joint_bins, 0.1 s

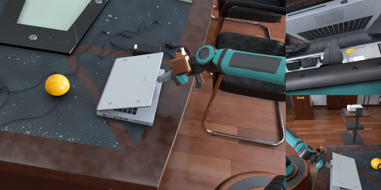R joints -7 -8 124 52 33 -73, 656 169 111, 55 50 -67, -67 74 0, 0. Camera -35 870 1065, 51 -45 -73, -60 -80 8

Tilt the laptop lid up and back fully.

126 129 121 121 130 138 0
